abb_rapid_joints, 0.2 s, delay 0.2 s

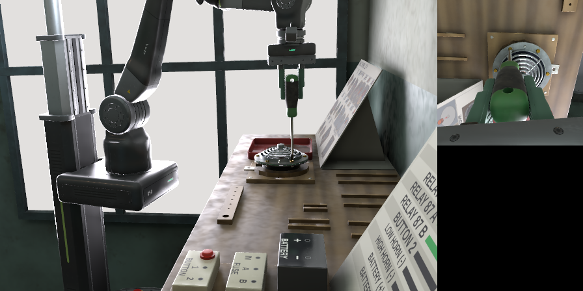R joints 3 33 63 0 83 67, 604 -93 220, 1 0 -100, -94 -34 -1, 31. Torso joints 424. Base. Camera 893 -1253 378, -38 90 -23, 92 38 -4
MoveAbsJ [2.9,33.0,63.1,0.0,83.3,67.1], vmax, fine, tool0;
g_MoveTo 31.4;
Set_torso [423.8];
Set_base [0.0,0.0,0.0];

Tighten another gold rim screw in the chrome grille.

MoveAbsJ [3.0,34.0,62.4,0.0,83.7,117.9], vmax, fine, tool0;
g_MoveTo 21.5;
Set_base [0.0,-0.1,0.0];
